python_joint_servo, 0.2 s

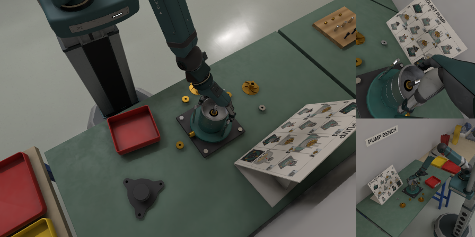R joints -27 47 108 -12 -3, 562 271 131, 2 -3 -100, 87 49 0, 96, tips 15 -12 123, 21 105 123, 4 105 124. Torso joints 810. Base. Camera 841 -34 837, -39 22 -89, 48 88 0
arm.servo_j([-0.472, 0.825, 1.885, -0.218, -0.057])
arm.gripper.move(0.096)
arm.move_thumb(0.015, -0.012, 0.123)
arm.move_index(0.021, 0.105, 0.123)
arm.move_middle(0.004, 0.105, 0.124)
torso.move(0.810)
base.move(0.000, 0.000, 0.000)

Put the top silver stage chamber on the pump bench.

arm.servo_j([-0.472, 0.829, 1.882, -0.218, -0.057])
arm.gripper.move(0.089)
arm.move_thumb(0.015, -0.010, 0.123)
arm.move_index(0.021, 0.098, 0.126)
arm.move_middle(0.004, 0.097, 0.125)
